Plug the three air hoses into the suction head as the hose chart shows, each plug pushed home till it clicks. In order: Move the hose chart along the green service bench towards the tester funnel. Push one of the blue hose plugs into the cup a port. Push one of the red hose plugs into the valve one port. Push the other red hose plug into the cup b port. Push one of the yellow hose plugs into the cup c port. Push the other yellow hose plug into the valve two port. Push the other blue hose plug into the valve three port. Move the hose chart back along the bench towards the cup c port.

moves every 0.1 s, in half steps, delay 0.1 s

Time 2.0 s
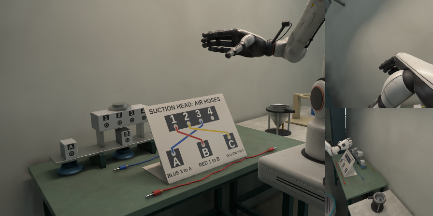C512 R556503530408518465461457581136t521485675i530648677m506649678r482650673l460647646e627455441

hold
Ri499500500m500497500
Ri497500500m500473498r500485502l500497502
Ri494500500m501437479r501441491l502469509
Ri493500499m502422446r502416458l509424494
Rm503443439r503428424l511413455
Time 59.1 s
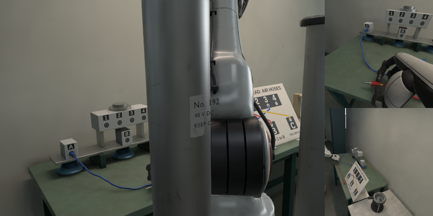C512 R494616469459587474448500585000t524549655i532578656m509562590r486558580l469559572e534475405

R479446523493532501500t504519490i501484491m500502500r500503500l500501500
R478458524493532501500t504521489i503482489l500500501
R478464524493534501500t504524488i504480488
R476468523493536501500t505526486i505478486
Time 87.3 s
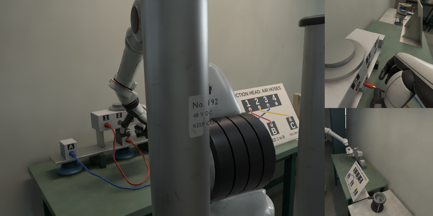C512 R468595538462589524582521553015t524541654i524593656m509562605r486557593l469555584e500487414

hold
R503498499
R504498497
hold
R501498498
hold
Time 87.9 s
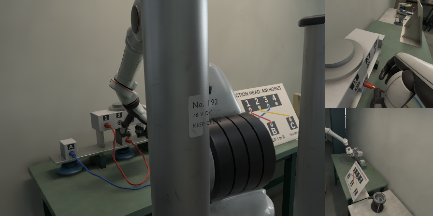C512 R468595538462589524582521553015t524541654i524593656m509562605r486557593l469555584e500487414

hold
R524500497504492497500
R549500494509484496500
R573500492514478496500
R584500488515474494500
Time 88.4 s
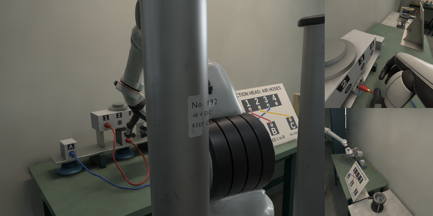C512 R475596538462589525578516561015t524541654i524593656m509562605r486557593l469555584e503485413

R588502489515470494500
R589502487515470494500
R586502488512470495500
R581502489509470496500
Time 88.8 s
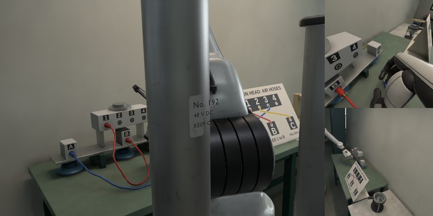C512 R493596535461588526563506578015t524541654i524593656m509562605r486557593l469555584e514478409

R565504490506476497500
R545500493505484498500
R531498497503488499500
R531498497501488498500
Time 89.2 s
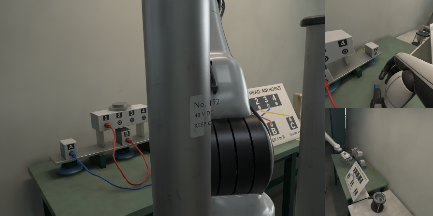C512 R506597534458588523549501587015t524541654i524593656m509562605r486557593l469555584e522477409

R535502494501486498500
R547506494499478497500
R554514493497470496500
R539534496497470496500
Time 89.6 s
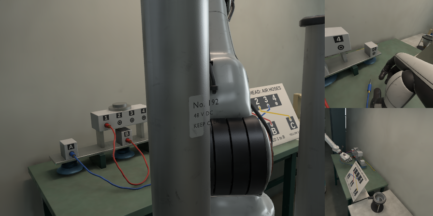C512 R514599533458589517536499593015t524541654i524593656m509562605r486557593l469555584e528478410

R512550499499474497500
R484546505498484499500
R471530507500496500500
R478510504
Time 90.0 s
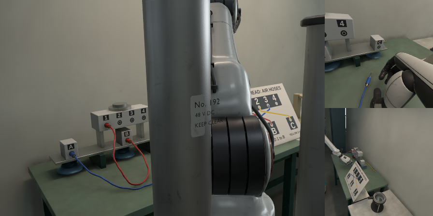C512 R515608533457590508520501598015t524541654i524593656m509562605r486557593l469555584e532485416

hold
hold
R499498497
hold
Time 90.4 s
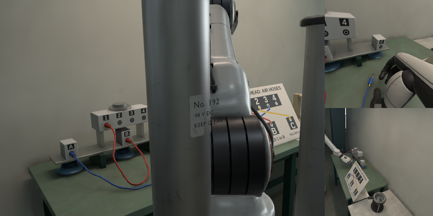C512 R514609533457590509521500598015t524541654i524593656m509562605r486557593l469555584e531486417

R498500499
R492502502500498500500
R480508507502496501500
R468514512502494501500
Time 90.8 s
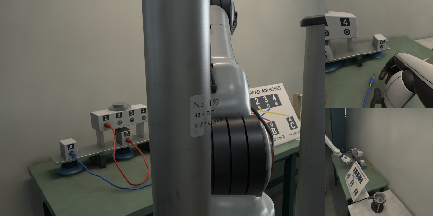C512 R512610534457590508520500598015t524541654i524593656m509562605r486557593l469555584e531486417

R460520515500494500500
R459520517500494500500
R460522515502494501500
R468530512502496501500
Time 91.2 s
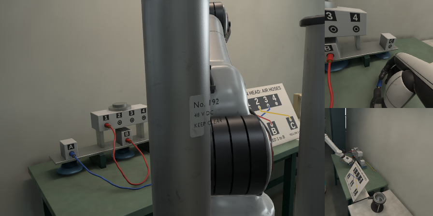C512 R504615537457590506515501599015t524541654i524593656m509562605r486557593l469555584e528491421

R477538505
R487534502
R496524498
R507512495502502501500
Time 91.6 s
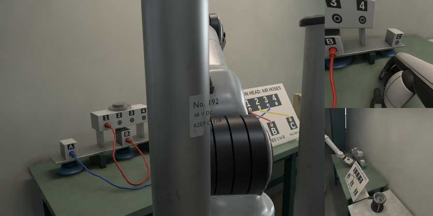C512 R499623539456590506514500599015t524541654i524593656m509562605r486557593l469555584e526497425

R516502491502506501500
R526496485500510500500
R534496480501512498500
R544498474501516498500
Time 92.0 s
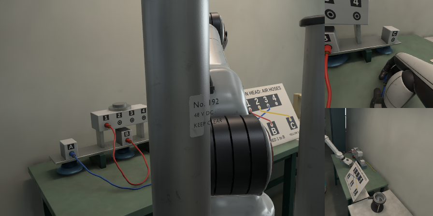C512 R504624537456590508519500598015t524541654i524593656m509562605r486557593l469555584e527496425

R549500468500520500500
R555498466500522500500
R553500465500522500500
R550500463500524500500
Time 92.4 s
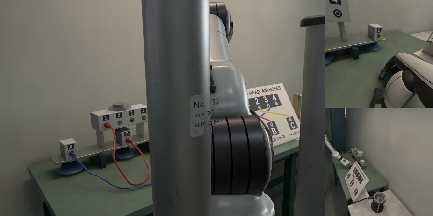C512 R515623531458590515533499594015t524541654i524593656m509562605r486557593l469555584e530491421

R547498464498526499500
R547498464498526499500
R545498463500526500500
R539500466500524500500
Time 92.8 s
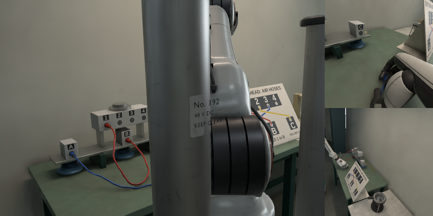C512 R526624524462589523551500586015t524541654i524593656m509562605r486557593l469555584e531486417

R531498472499520497500
R522500476499516497500
R514498483498512499500
R507498490
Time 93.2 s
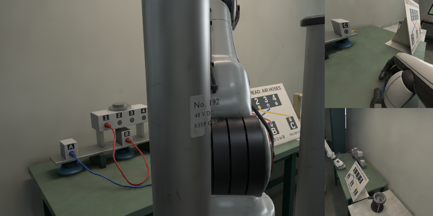C512 R532624518466590528563500578015t524541654i524593656m509562605r486557593l469555584e531483415

hold
R501500498
hold
hold
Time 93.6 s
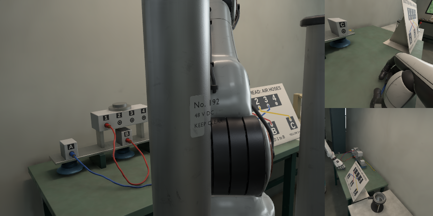C512 R533624518466590528564500577015t524541654i524593656m509562605r486557593l469555584e531483414

R497492501
R495482502
R497462501
R498440499
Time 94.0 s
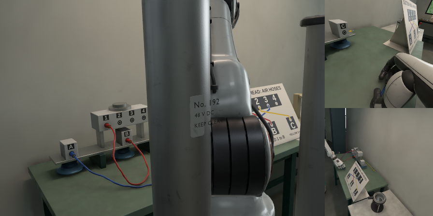C512 R532622518466590528564500577015t524541654i524593656m509562605r486557593l469555584e531482414

R487420500500500504500
R470414497499502511500
R452418497497502514500
R435426494495500518500
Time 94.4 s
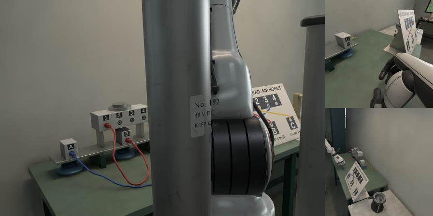C512 R528605518462588529565503576015t524541654i524593656m509562605r486557593l469555584e529474405

R426440494492500519500
R421448494490500518500
R416454495490500515500
R409454496487500511500
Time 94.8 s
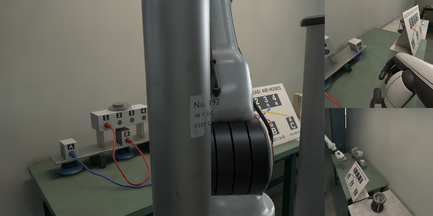C512 R512593516451584524564516575015t524541654i524593656m509562605r486557593l469555584e526468397

R405454494485498508500
R402458492485498503500
R403460490487498500500
R404462489486496497500
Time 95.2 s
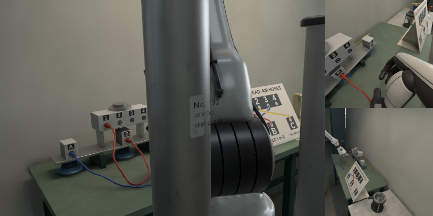C512 R492584515448584515563526573015t524541654i524593656m509562605r486557593l469555584e520466393

R402462488486496492500
R399462489486498488500
R411466488488498489500
R429474489491498491500
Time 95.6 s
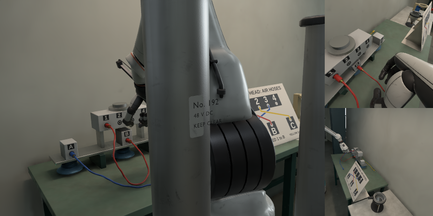C512 R471576512454588506565529571015t524541654i524593656m509562605r486557593l469555584e512466392

R456486492495500493500
R481494497
hold
R503498499499498502500
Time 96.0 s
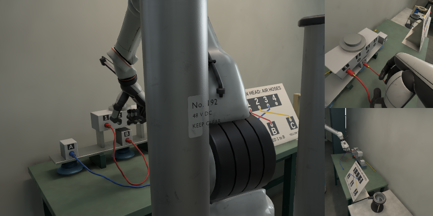C512 R463574510458591504566528570015t524541654i524593656m509562605r486557593l469555584e507468393

hold
hold
R501498498 B501499500
B502494500
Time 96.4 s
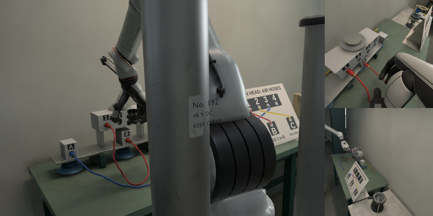C512 R463574510457590503565529570015t524541654i524593656m509562606r486557593l469555584e507468393

B505487500
B508480500
B510473500
B513466500
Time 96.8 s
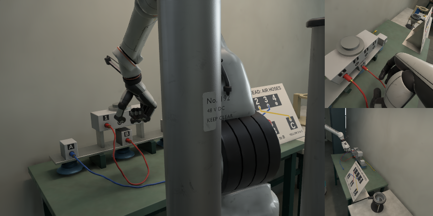C512 R467573516458591503566528570015t524541654i524593656m509562605r486557593l469555584e511468397

B515460500
B517455500
B519450500
B521446499
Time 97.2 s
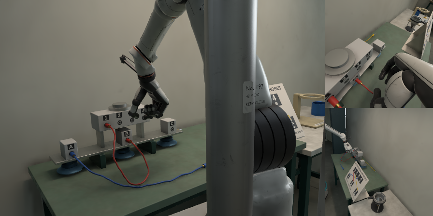C512 R480574530458590503566528570015t524541654i524593656m509562606r486557593l469555584e523468411

B523440499
B524438500
B525436500
B525434500
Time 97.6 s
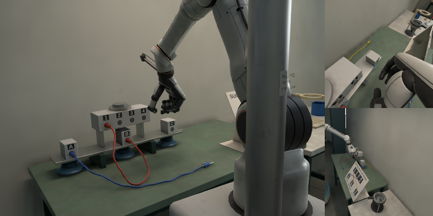C512 R498574552457590503566529570015t524541654i524593656m509562605r486557593l469555584e540468432

B525432500
B526431500
B525434499
B525435500
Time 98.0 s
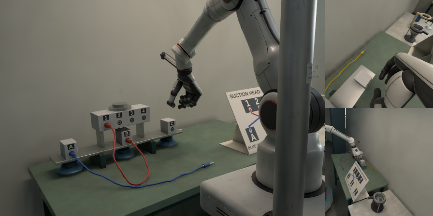C512 R518573576457590503566529570015t524541654i524593656m509562605r486557593l469555584e560468455

B524437500
B523441500
B521444500
B520448500
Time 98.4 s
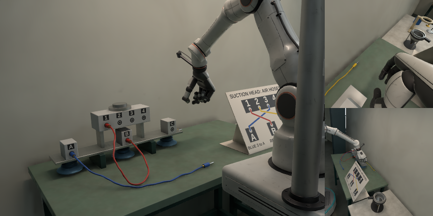C512 R537573598457590503566529570015t524541654i524593656m509562605r486557593l469555584e579468478

B518452500
B516458499
B513465499
B511472500
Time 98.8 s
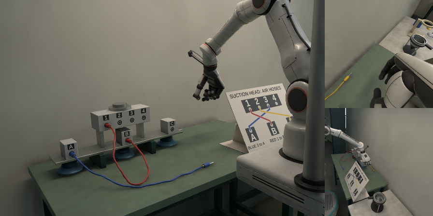C512 R551574614457590503566529570015t524541654i524593656m509562606r486557593l469555584e594468495

B509479500
B506485500
B503492500
hold
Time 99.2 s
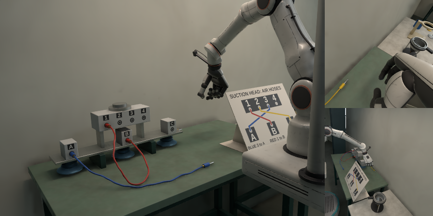C512 R557574621457590503566529570015t524541654i524593656m509562606r486557593l469555584e601468503

hold
hold
hold
hold
R488508498504504497500
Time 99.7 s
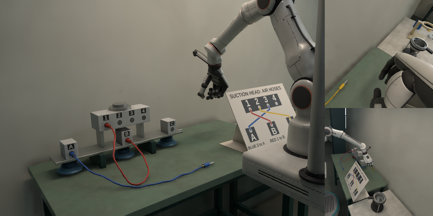C512 R557573621457590503566529570015t524541654i524593656m509562606r486557593l469555584e601468504

R471518496508508498500
R456530492512510495500
R449538493514512494500
R445542493516512495500
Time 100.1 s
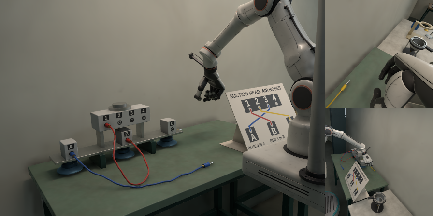C512 R552577621460591509569524568015t524541654i524593656m509562606r486557593l469555584e598469504

R442542494519512494500
R438546496521512495500
R436554500522514496500
R435562506522514496500
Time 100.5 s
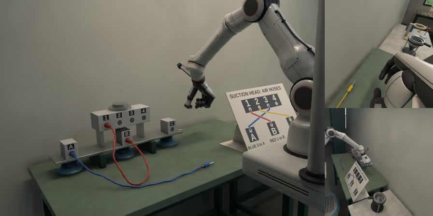C512 R539587621465590525576512564015t524541654i524593656m509562606r486557593l469555584e588474506

R436564513520510497500
R441568525516508500500
R449566536512506499500
R465552536
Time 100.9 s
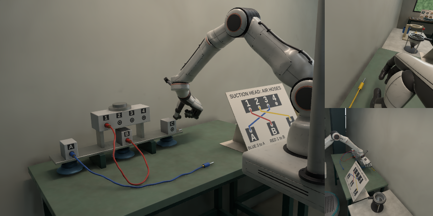C512 R525601625470587540581502558015t524541654i524593656m509562606r486557593l469555584e574487513

R479534530
R493516517
hold
hold
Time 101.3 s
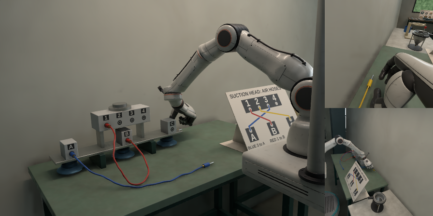C512 R519610632471586542582500557015t524541654i524593656m509562606r486557593l469555584e569498518

R503496499
R502498501
R497502510
R492508519500498500500
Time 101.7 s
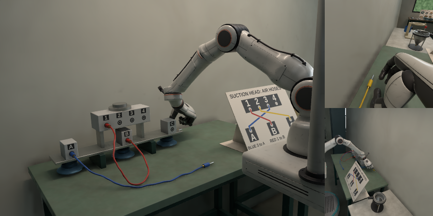C512 R519610632470586542582500557015t524541654i524593656m509562606r486557593l469555584e569497518

R487516529500496500500
R483518536
R480520537502496501500
R481522535502496501500
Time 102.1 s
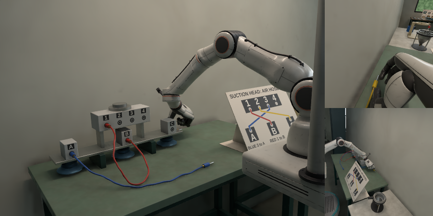C512 R516613638470586541581500559015t524541654i524593656m509562606r486557593l469555584e567504521

R485530528
R490538519
R495534509
R500524500
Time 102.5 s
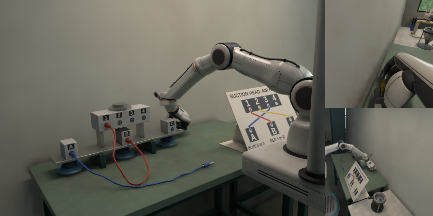C512 R512620644469586541580500560015t524541654i524593656m509562606r486557593l469555584e565515525

R506510492
R514502487498498499500
R521496482496498498500
R529498475495500497500
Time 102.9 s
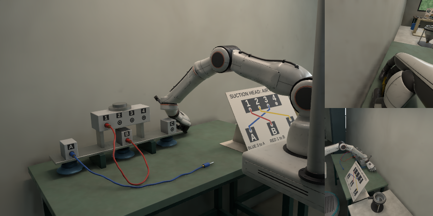C512 R513623643469586541580500561015t524541654i524593656m509562606r486557593l469555584e565516525

R536498467494500494500
R543498462492498494500
R545496458492498494500
R546496461491498495500
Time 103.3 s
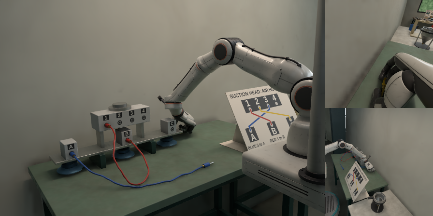C512 R520624636472589537579500561015t524541654i524593656m509562606r486557593l469555584e567508524

R546498461491498495500
R548498462490498493500
R546498461490498493500
R546498461490498493500
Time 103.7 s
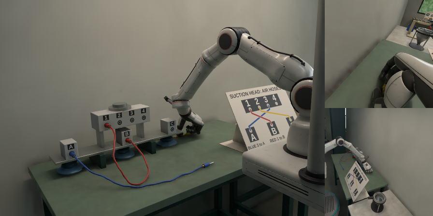C512 R530623628475592531578500563015t524541654i524593656m509562606r486557593l469555584e571499521

R548498462492498494500
R548496462490498493500
R548498465490498493500
R548498465490498493500
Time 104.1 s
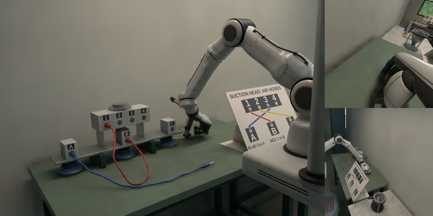C512 R540623619479594525577500564015t524541654i524593656m509562606r486557593l469555584e575492519

R548498465490498493500
R548496465490498493500
R550498466490498493500
R548498469490496493500
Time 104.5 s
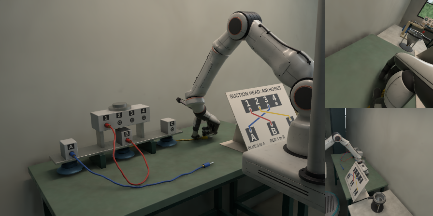C512 R551623611484597519576500565015t524541654i524593656m509562606r486557593l469555584e579486516

R542498473492496494500
R532498479494498494500
R524498485496500495500
R517500489
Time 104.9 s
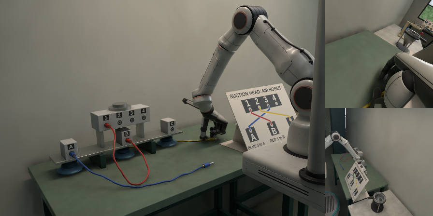C512 R560623605488598513574500567015t524541654i524593656m509562606r486557593l469555584e583483514

R508500493
hold
hold
hold
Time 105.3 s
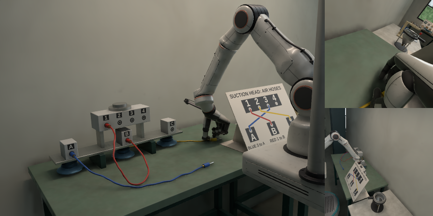C512 R562623604489599512574500567015t524541654i524593656m509562606r486557593l469555584e584482514

hold
R499488502
R498476504
R499450502
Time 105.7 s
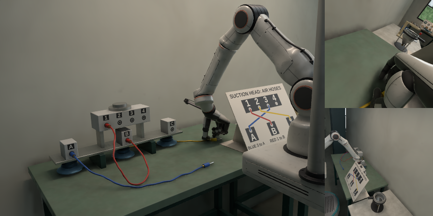C512 R562623604489599512574500567015t524541654i524593656m509562606r486557593l469555584e584482514

R500430500500504500500
R497422496501516498500
R494428494504528497500
R490446493504534497500
